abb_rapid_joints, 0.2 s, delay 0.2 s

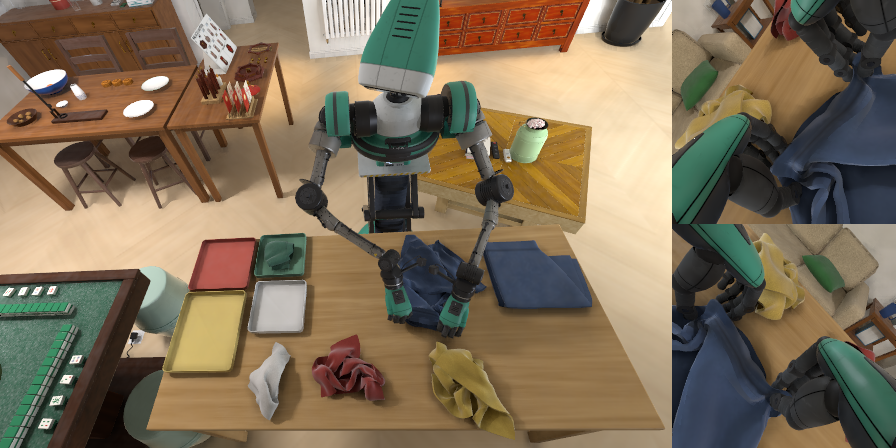R joints 67 23 -82 76 37 -54 51, 596 -24 40, 0 0 -100, 97 24 0, 0, tips 17 39 123, 21 54 127, 3 48 126, -13 47 122, -27 49 109. L joints 52 23 -52 66 47 -54 2, 618 115 18, -5 3 -100, -88 47 6, 30, tips 15 -24 124, 21 -70 125, 4 -68 125, -13 -68 122, -28 -69 109. Torso joints 286. Base. Camera 1022 -144 1108, -61 -8 -79, -1 100 -9
T_ROB_R: MoveAbsJ [66.6,22.5,-81.8,75.9,37.0,-54.2,51.1], vmax, fine, tool0;
T_ROB_R: g_MoveTo 0.0;
T_ROB_R: Set_thumb [17.0,39.0,123.4];
T_ROB_R: Set_index [21.4,54.3,126.7];
T_ROB_R: Set_middle [3.1,47.8,125.9];
T_ROB_R: Set_ring [-12.5,47.0,122.1];
T_ROB_R: Set_little [-27.5,49.1,109.4];
T_ROB_L: MoveAbsJ [52.0,23.4,-52.4,65.7,47.1,-54.2,2.1], vmax, fine, tool0;
T_ROB_L: g_MoveTo 29.9;
T_ROB_L: Set_thumb [15.3,-24.1,124.2];
T_ROB_L: Set_index [20.7,-69.6,124.9];
T_ROB_L: Set_middle [4.0,-68.3,124.7];
T_ROB_L: Set_ring [-12.6,-67.6,121.9];
T_ROB_L: Set_little [-27.9,-69.2,108.9];
Set_torso [286.1];
Set_base [0.0,0.0,0.0];

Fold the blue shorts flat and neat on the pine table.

T_ROB_R: MoveAbsJ [66.6,22.5,-81.8,75.8,37.1,-54.2,51.0], vmax, fine, tool0;
T_ROB_R: g_MoveTo 0.1;
T_ROB_R: Set_thumb [20.8,76.1,102.0];
T_ROB_R: Set_index [18.5,27.0,113.7];
T_ROB_R: Set_middle [5.0,34.9,118.5];
T_ROB_L: MoveAbsJ [51.9,23.4,-52.5,65.6,47.1,-54.4,2.1], vmax, fine, tool0;
T_ROB_L: g_MoveTo 20.0;
T_ROB_L: Set_thumb [15.4,-29.9,124.3];
T_ROB_L: Set_index [20.7,-65.7,124.9];
T_ROB_L: Set_middle [4.0,-63.6,124.7];
T_ROB_L: Set_ring [-12.6,-58.4,121.9];
T_ROB_L: Set_little [-27.9,-61.1,108.9];
Set_base [-0.1,0.0,0.0];
